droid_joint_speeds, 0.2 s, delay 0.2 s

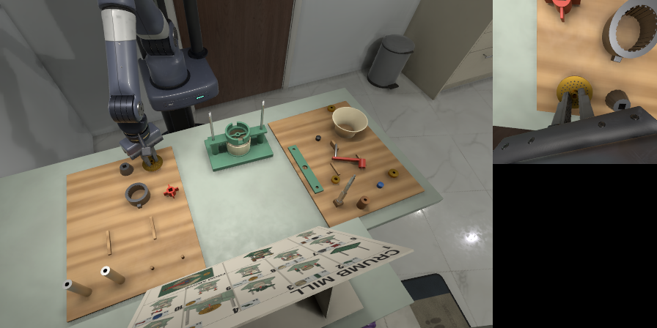R joints 22 38 98 0 44 -46, 446 -152 871, 0 0 -100, 41 -91 0, 15. Torso joints 495. Base. Camera 1039 -62 1582, -53 22 -82, 38 93 0

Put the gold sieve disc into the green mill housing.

[-0.10, -0.28, -0.10, 0.00, 0.37, 0.00, 0.90, 0.000, 0.000, 0.000, 0.00]
